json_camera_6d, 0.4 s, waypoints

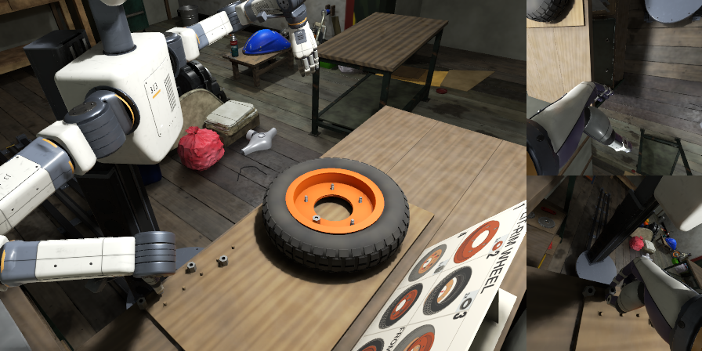R -231 236 809, 7 78 62, -48 -52 71, 4, tips 15 31 124, 16 58 125, 6 43 72, -10 40 63, -21 39 57. L 128 -403 1264, 19 9 98, -21 -97 13, 96, tips 15 12 123, 21 -105 124, 4 -106 125, -13 -107 121, -28 -104 103. Base. Camera 700, -7 -78 -62
{"right": {"position": [-0.231, 0.236, 0.809], "rotation": [-0.876, 0.345, -0.338, -0.478, -0.519, 0.708], "gripper": 0.004, "thumb": [0.015, 0.031, 0.124], "index": [0.016, 0.058, 0.125], "middle": [0.006, 0.043, 0.072], "ring": [-0.010, 0.040, 0.063], "little": [-0.021, 0.039, 0.057]}, "left": {"position": [0.128, -0.403, 1.264], "rotation": [-0.959, 0.234, 0.163, -0.214, -0.968, 0.127], "gripper": 0.096, "thumb": [0.015, 0.012, 0.123], "index": [0.021, -0.105, 0.124], "middle": [0.004, -0.106, 0.125], "ring": [-0.013, -0.107, 0.121], "little": [-0.028, -0.104, 0.103]}, "base": [0.000, 0.000, 0.000]}

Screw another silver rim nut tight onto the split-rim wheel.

{"right": {"position": [-0.230, 0.196, 0.780], "rotation": [-0.875, 0.345, -0.339, -0.478, -0.519, 0.708], "gripper": 0.000, "thumb": [0.017, 0.045, 0.120], "index": [0.018, 0.046, 0.121], "middle": [0.006, 0.043, 0.067], "ring": [-0.010, 0.040, 0.058], "little": [-0.020, 0.039, 0.054]}, "left": {"position": [0.128, -0.403, 1.264], "rotation": [-0.959, 0.234, 0.163, -0.215, -0.968, 0.127], "gripper": 0.096, "thumb": [0.015, 0.012, 0.123], "index": [0.021, -0.106, 0.124], "middle": [0.004, -0.106, 0.125], "ring": [-0.012, -0.107, 0.121], "little": [-0.028, -0.104, 0.102]}, "base": [0.000, 0.000, 0.000]}
